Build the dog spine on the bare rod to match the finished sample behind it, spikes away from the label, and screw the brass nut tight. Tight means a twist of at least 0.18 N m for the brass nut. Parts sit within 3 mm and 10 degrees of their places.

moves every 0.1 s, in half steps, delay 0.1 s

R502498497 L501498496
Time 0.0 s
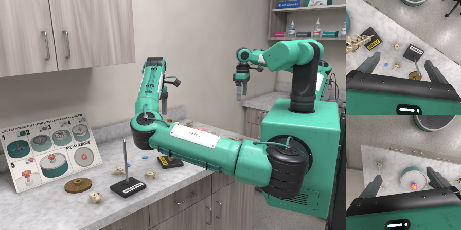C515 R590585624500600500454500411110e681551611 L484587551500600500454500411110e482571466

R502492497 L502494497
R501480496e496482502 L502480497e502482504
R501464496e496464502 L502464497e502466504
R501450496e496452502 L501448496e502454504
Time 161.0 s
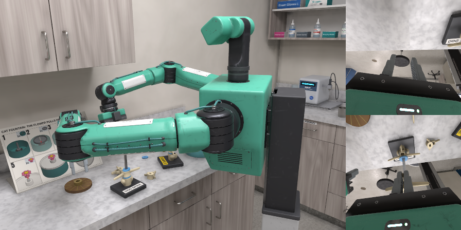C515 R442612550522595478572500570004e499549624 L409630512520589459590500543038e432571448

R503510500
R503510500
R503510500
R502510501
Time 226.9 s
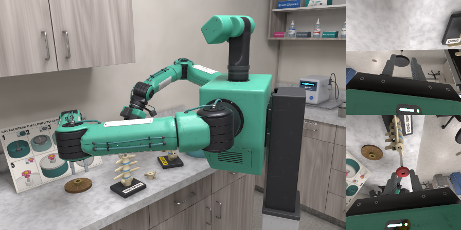C515 R448606541459582460570500429031e517548643 L409630512520589459590500543038e432571448

R503508500
R501506498
R501504498
R503504500
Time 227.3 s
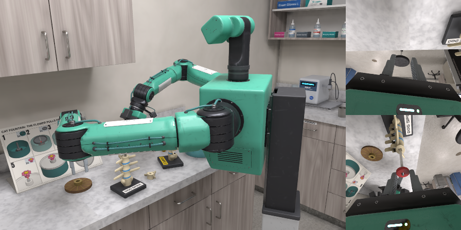C515 R448607541459582460570500429031e517549643 L409630512520589459590500543038e432571448

hold
R503500500
R503500500
R501502498
hold
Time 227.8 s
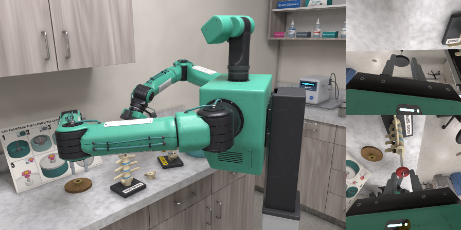C515 R448608541459582460570500429031e517549643 L409630512520589459590500543038e432571448

R503502500
hold
R504502498
R503504500
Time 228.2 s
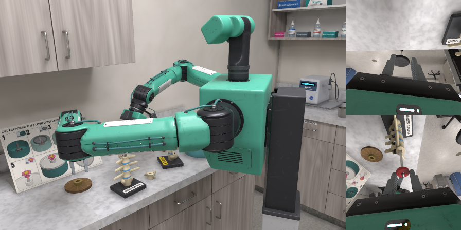C515 R448609541459582460570500429031e517550643 L409630512520589459590500543038e432571448

R503508500
R503510500
R503510500
R503510500
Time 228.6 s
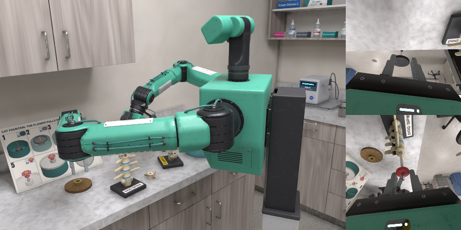C515 R448611541459582460570500429031e517551643 L409630512520589459590500543038e432571448

R503510500
R503510500
R503510500
R503510500
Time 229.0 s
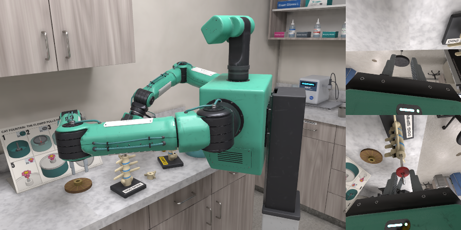C515 R448613541459582460570500429031e516552643 L409630512520589459590500543038e432571448

R503510500
R503510500
R503510500
R503510500
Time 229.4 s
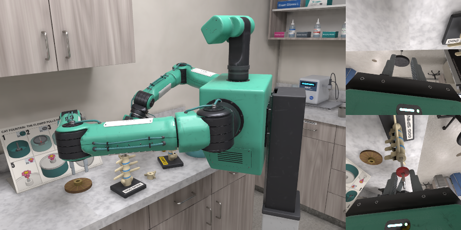C515 R448616541459582460570500429031e516554643 L409630512520589459590500543038e432571448

R504510498
R504510498
R503510500
R503510500
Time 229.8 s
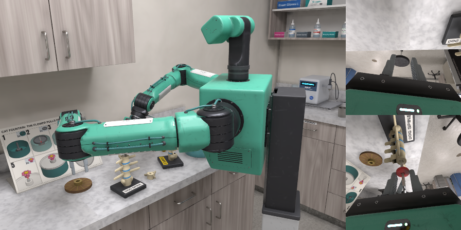C515 R448618541459582460570500429031e516556643 L409630512520589459590500543038e432571448

R503510500
R503510500
R503510500
R503510500
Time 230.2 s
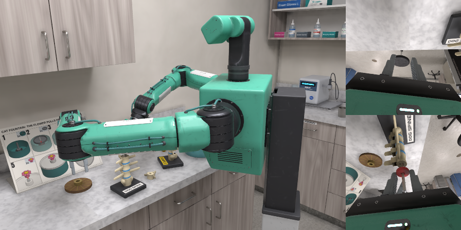C515 R448621541459582460570500429031e515557643 L409630512520589459590500543038e432571448

R503510500
R503510500
R503508500
R503506500
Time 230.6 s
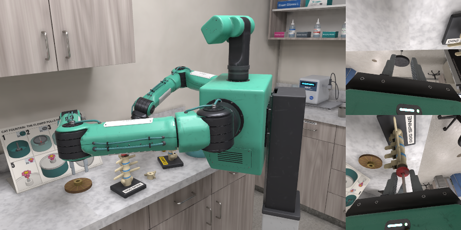C515 R448623541459582460570500429031e515559643 L409630512520589459590500543038e432571448

R503504500
R503504500
hold
R503502500
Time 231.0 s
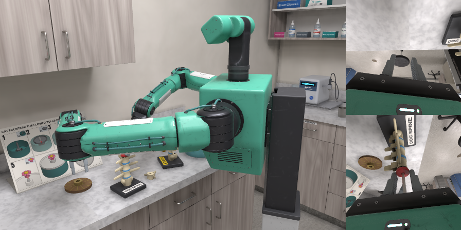C515 R448624541459582460570500429031e515559643 L409630512520589459590500543038e432571448

hold
hold
R503500500
hold
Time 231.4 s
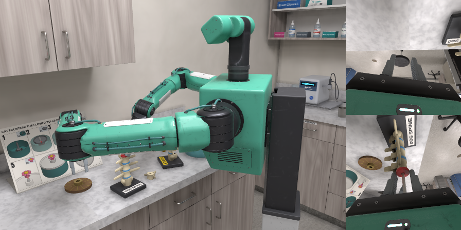C515 R448625541459582460570500429031e515560643 L409630512520589459590500543038e432571448

R503502500
hold
R503498500
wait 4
R503498500500500500515
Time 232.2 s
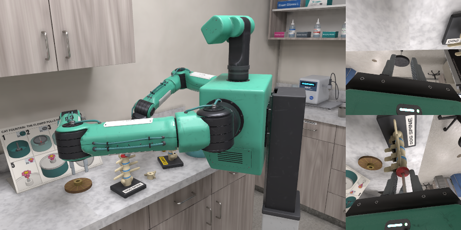C515 R448625541459582460570500429031e515560643 L409630512520589459590500543038e432571448

R503498500500500500510
hold
hold
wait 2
R517488510
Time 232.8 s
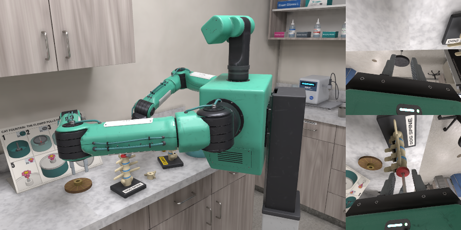C515 R448625541459582460570500429041e515560643 L409630512520589459590500543038e432571448

R531478526
R538464549498506499500
R538456569498512496500
R527454581497520490500e570472540
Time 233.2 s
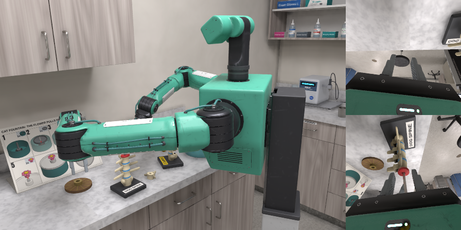C515 R453620549459582460568499427041e526557651 L409630512520589459590500543038e432571448

R512456587497524488493
R503460592497528488500
R500462596496528489496
R510470596496528489500e567490528
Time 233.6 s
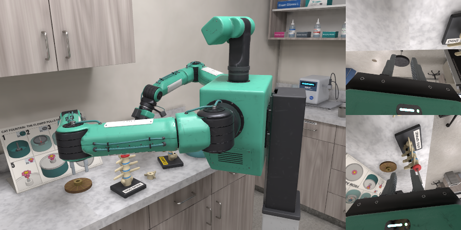C515 R455611568458584466554492416029e541553658 L409630512520589459590500543038e432572448

R520478596497528488500
R526486595497528488500
R530492593497528488500
R533494593497528488500
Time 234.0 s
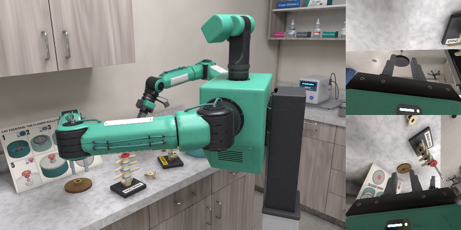C515 R459607588459587471535486407030e556553663 L409630513520589459590500543038e432571448

R538496592497528488500e570504513
R541496591497528490500
R542494590497528490500
R546494592497528488500
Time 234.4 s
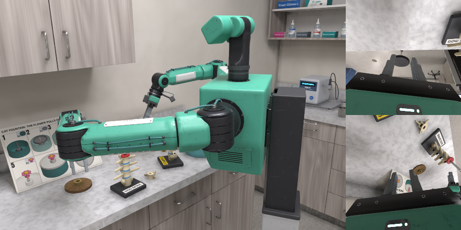C515 R467606608461589477514481403030e573555666 L409630513520589459590500543038e432571448

R548496592497526488500
R548498589497526488500e564508501
R549500587497528488500
R553502585497528488500
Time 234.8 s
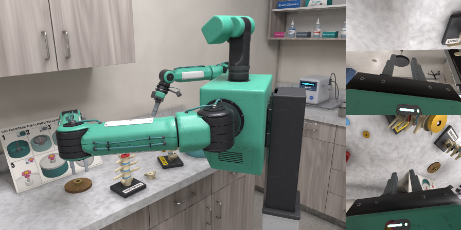C515 R477606628465592481493478403030e587557666 L409630513520589459590500543038e432571448

R557508583497528488500
R560510583497528488500
R564512581497528488500
R564514578497528488500
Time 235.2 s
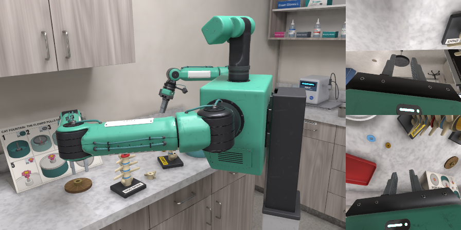C515 R489608646469594485471476407030e600562664 L409630513520589459590500543038e432571449

R562516574498528489500
R563516573498528489500
R566516572497528488500
R564516574496528489500
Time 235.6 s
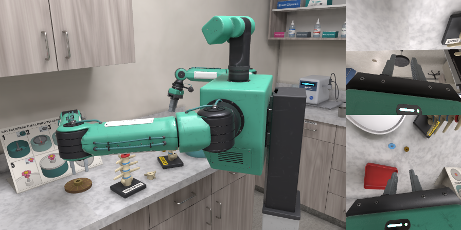C515 R502612663475596489451477416030e611565662 L409630513520589459590500543038e432571448

R562518574496528489500
R564520574497528488500
R566522572497526488500
R566524572497526488500
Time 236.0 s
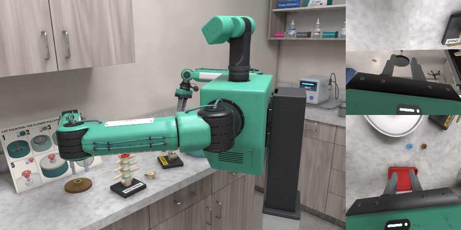C515 R515616679481598490433479428030e617567659 L409630513520589459590500543038e432571449

R566528572497528488500
R564532571498528489500
R565536570498528489500
R566538565497528488500
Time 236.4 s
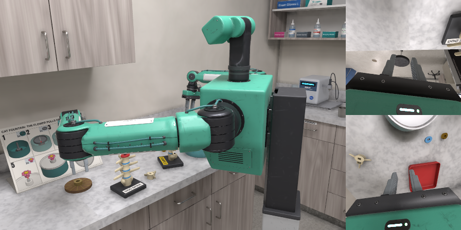C515 R529623695487599490419484444030e621568658 L409630513520589459590500543038e432571448

R564540561497528488500
R565544557497528488500
R566550555497528488500
R567556551498528489500
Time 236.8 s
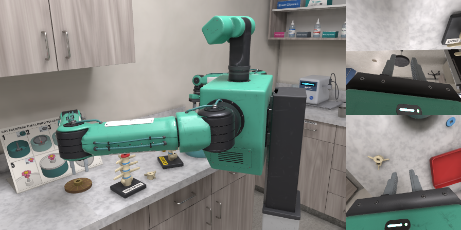C515 R542633708493599489408490462030e621567658 L409630513520589459590500543038e432571448

R563562545498526489500
R559564535497526490500
R552562524497524490500
R539550515499518492500
